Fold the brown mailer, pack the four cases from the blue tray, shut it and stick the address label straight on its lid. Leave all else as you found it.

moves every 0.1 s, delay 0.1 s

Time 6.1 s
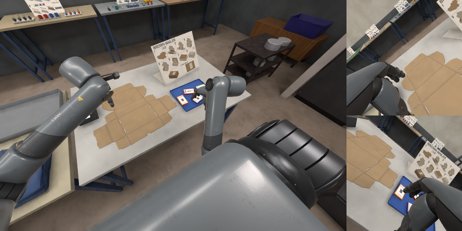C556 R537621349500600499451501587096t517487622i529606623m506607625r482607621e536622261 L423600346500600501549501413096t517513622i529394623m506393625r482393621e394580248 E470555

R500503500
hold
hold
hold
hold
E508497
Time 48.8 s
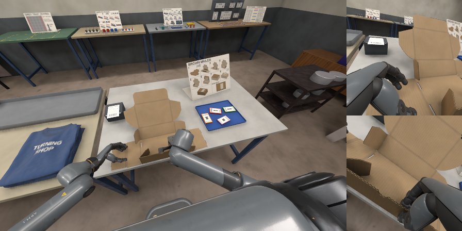C549 R499653315499597475477524594000t516535622i524549624m506550623r487553619e581619259 L434651313568571519527500404052t517488624i527419624m506419624r484419621e383587200 E486549

hold
hold
Le506508496
Le513516491
L501501501e517520489
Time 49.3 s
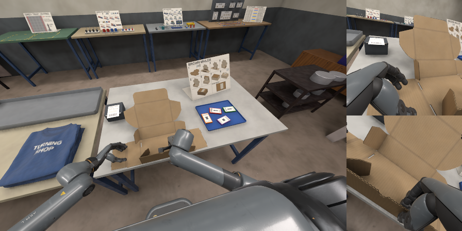C549 R499653315499597475477524594000t516535622i524549624m506550623r487553619e581619259 L433651313568571519527500404052t517487624i527419624m506419624r484419621e384588199 E486549

Le521523489
Le525525488
L500500501e529527489
Le534528491
Le537528493
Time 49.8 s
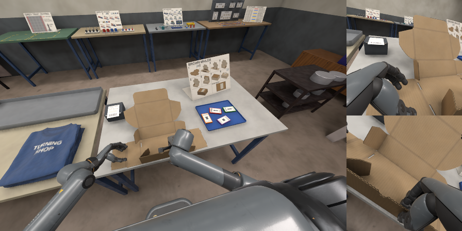C549 R499653315499597475477524594000t516535622i524549624m506550623r487553619e581619259 L433651313568571519527500404052t517487624i527419624m506419624r484419621e396601192 E486549

Le541528496
Le544527500
Le543523503
Le527513503
L500500501500501500500
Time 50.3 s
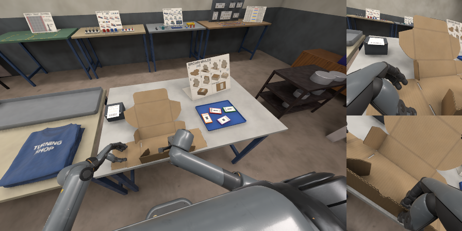C549 R498653315499597475477524594000t516535622i524549624m506550623r487553619e581619259 L433651313568571519527499404052t517487624i527419624m506419624r484419621e418615191 E486549

hold
L499501501
hold
R500506499
R500504499
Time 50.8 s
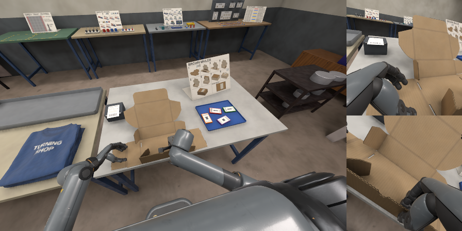C549 R499653315499597475477524594000t516535622i524549624m506550623r487553619e581619259 L433651313568571518526500404052t517487624i527419624m506419624r484419621e420616191 E486549

R501502496 L501500498
R503502487499501500500t505530486i498475484m500498499 L503500492500501500500
R504502483 L504500488500502500500
R503502488
R501502495
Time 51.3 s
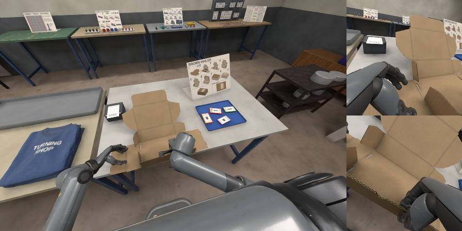C549 R500653310499597475478524595000t516536622i524549623m506551623r487553619e583619256 L435651309569571517525500403052t517487624i527419624m506419624r484419621e420615188 E486549

L500500501
R500502500499500500500
hold
hold
hold
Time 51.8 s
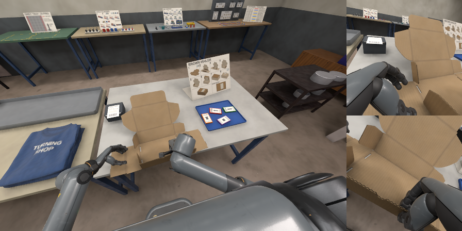C549 R500653310499597475479524595000t516535622i524548623m506551623r487553619e583618255 L435651309569571517525499403052t517487624i527419624m506419624r484419621e420615188 E486549

hold
B498500500
B488500500
B475500500
B468500501
B472500501
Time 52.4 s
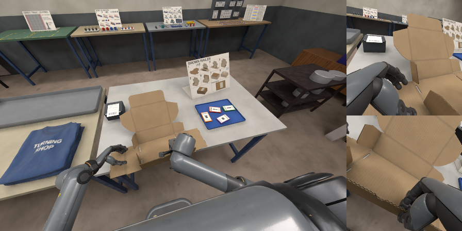C550 R500653309499597474479525595000t516535622i524548623m506552623r487553619e584618253 L435651309569571517525499403052t517487624i527419624m506419624r484419621e421614186 E486549

B485500501
hold
hold
hold
hold
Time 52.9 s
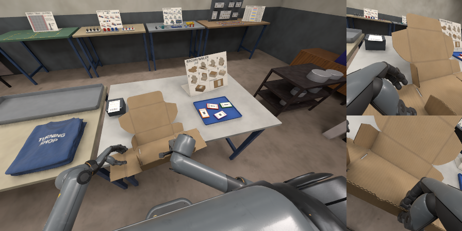C549 R500653309499597474478525594000t515535622i524548623m506552623r487554619e583618254 L435651309569571517525499403052t517487624i527419624m506419624r484419621e421614187 E486549

L501499497
hold
hold
hold
hold
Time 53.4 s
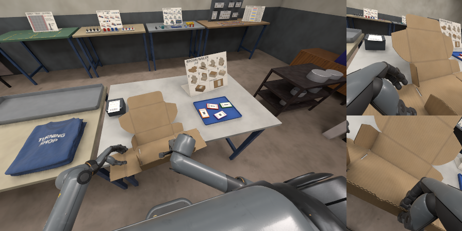C549 R500653310499597475478525595000t515535622i524548623m506552623r487554619e583618255 L435651309569571517525499403052t517487624i527419624m506419624r484419621e420615188 E486549

R502500496498506498500 L502500511500506500500
R503500494496512496500 L504500520500511500500
R501501496497509497500t506530487i498476485m500495498 L502500516500509500500
L500500506
hold
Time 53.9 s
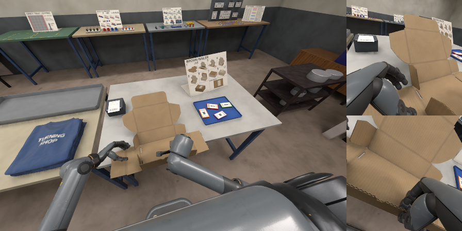C549 R501653308499596472490528595000t515535622i524548623m506552624r487555619e580620253 L436651314570570509514499401052t517487624i527419624m506419624r484419621e415615196 E486549

hold
hold
hold
R500501500
R501501500
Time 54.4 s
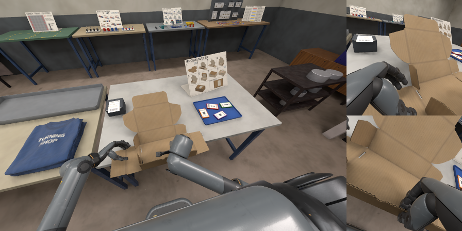C549 R501653308499596472490528595000t515535622i524548623m506552624r487555619e580620254 L436651315570571509514500401052t517487624i527419624m506419624r484419621e414615196 E486549

hold
L500500500
hold
L498500498501500501500t500503500i500497500m500497500r500497500
L490501488507503504500t500509500i501492500m500491500r499491500
L482501477514507507500t500510500i501490500m500490500r499490500
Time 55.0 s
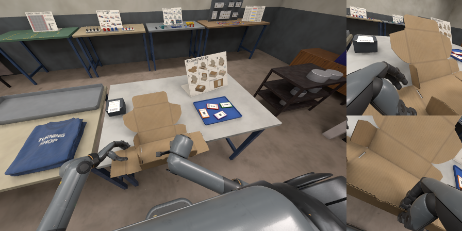C549 R501653308499596472490528595000t515535622i524548623m506552624r487555619e580620254 L435651314569571510513502401055t517489624i527417625m506417624r484417621e414615196 E486549

L478503472518509508500
L477505471518509509500
L478508471517509509500
Rt507530486m500495497r500498500 L479510472517510509500
L479513473518510509500
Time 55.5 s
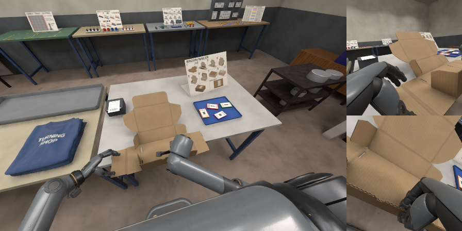C549 R501653308499596472490528595000t515535622i524548623m506552624r487555620e580620254 L423654299559577524494534406073t517498624i528409625m506409624r483408621e413608182 E486549

L480515474518509509500
L481518475518509509500
L482522476518509509500
L484525478517509509500
L486527479517510509500
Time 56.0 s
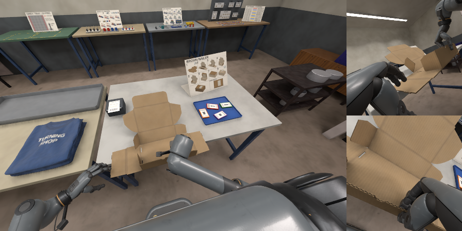C549 R501653308499596472490528595000t515535622i524548623m506552623r487555620e580620254 L412664285552575541471561426073t517498624i528409625m506409624r483408621e420610180 E486549

L488530481517510510500
L490531485516508509500
L498529493510505505500
L506528499
L509527502501501500500
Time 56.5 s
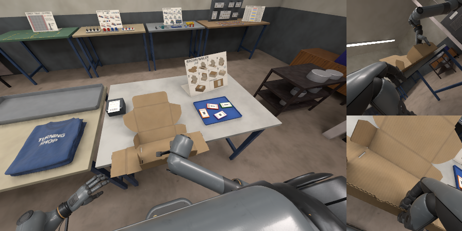C549 R501653308500596472490528595000t515535622i524548623m506552623r487555620e580620254 L408680278548569554454573449073t517498624i528409625m506409624r483408621e421615189 E486549

L511525504
L526516509501500499500
L541501514502500498500
L536478513501504499500
R501502499501500501500t507530486r500497499 L521461510501507500500e502493482
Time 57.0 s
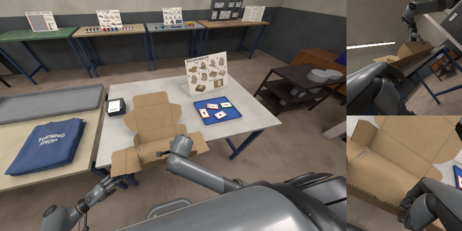C549 R501653308500596472490528595000t516535622i524548623m506552623r487555620e580620254 L422686283551566555455575451073t517498624i528409625m506409624r483408621e426619194 E486549

R501506496507500502500 L508464508506508504500
R502511493514500504500 L502477507512507507500
R503514492517500505500 L501482505514506509500
R503515492517500506500 L503481503514507511500
R503516493517500506500 L508473500514510512500
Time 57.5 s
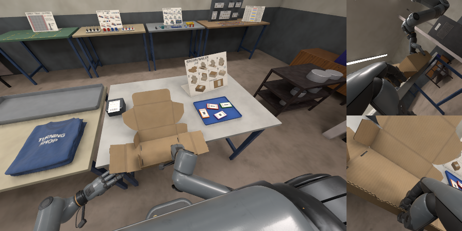C549 R501657306494600493489506599000t516535622i524548623m506552623r487554620e587617246 L425671287550563559441575471072t517498624i528409624m506409624r483408621e427617189 E486549

R503517494518500505500e516489481 L514466500514514513500
R502517494518500505500e512490485 L523468503514515514500
R501516495517500506500e508492487 L530474507515514513500
R501517497517500506500e505495490 L536481509516512512500
R501517498518500506500e503498496 L536489509516510511500m500498500
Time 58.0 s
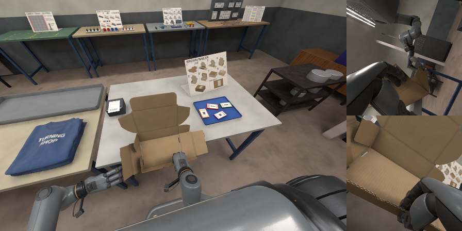C549 R502664304484595527491471595000t516535622i524548623m506552623r487554620e595611236 L437655288550558564420560508072t517498624i528409624m506409624r483408621e426615186 E486549

R500517499518499506500 L524500503517505508500
R499517500517499506500 L510509496518502506500m500499500
R499516501517499506500 L503514493518500505500m500501500
R499516502518499506500 L501515493518500505500
R498515504518499506500 L501515495518500505500
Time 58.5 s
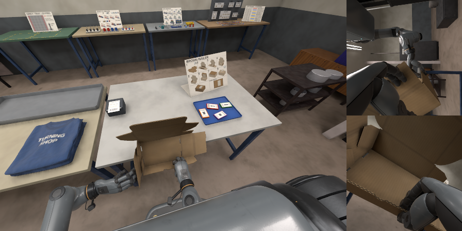C549 R502672304476578557495440580000t516535622i524548623m506552623r487553620e594612238 L445657288547542578414541530073t517498624i528410625m506408624r483408621e431616184 E486549

R498514505516499505500 L501514497516500504500
R498508504509499503500 L501509498509500503500i500498500
R499503502503499501500 L500503499503500501500
hold
hold
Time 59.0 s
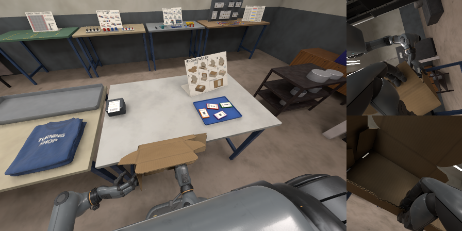C549 R502676306471564571498425566000t516535622i524548623m506552623r487553619e589616243 L446661287546528584412530538073t517498624i528409625m506409624r483408621e435616184 E486549

L489500500
L477501499
L473501498
L476501499i500501500
R499500501 L486500499i500501500m500499500
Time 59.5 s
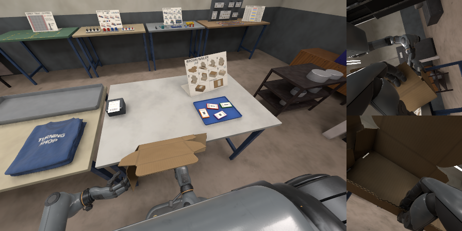C549 R502676306471564571498425566000t516535622i524548623m506552623r487553619e589616243 L437661286546528584412530538073t517498624i528408625m506409624r483408621e431617186 E486549

hold
L500500500
Rm500496499
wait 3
L501501500
hold
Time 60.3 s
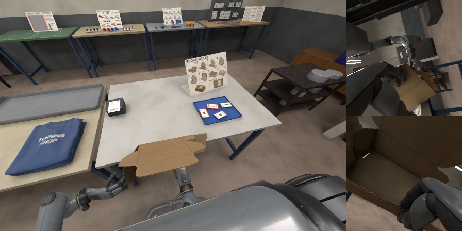C549 R501676306471564571498425566000t516535622i524548623m506551623r487553619e589616243 L434661286546528584412530538073t517498624i528409625m506409624r483408621e429617186 E486549

hold
L500500500
hold
R499500502 L500500501m500499501
R499500504 L499500503 B498500500
R498500506 L499500505 B495500500
R498499508 L498500507 B492500500
R497499510 L498500509 B491500500
